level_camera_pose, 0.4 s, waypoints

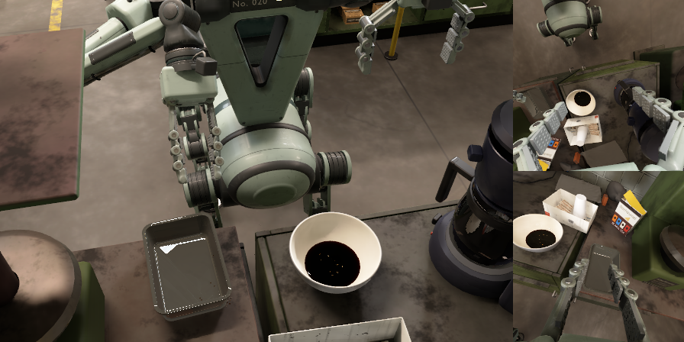R -94 611 569, 12 64 -76, -96 -13 -26, 40. L 218 466 643, 0 100 0, 98 0 19, 116. Camera 784, 0 73 68, 100 0 0
R477653392512564424404487474040 L554616411500600500598500519116

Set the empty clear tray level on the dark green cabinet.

done
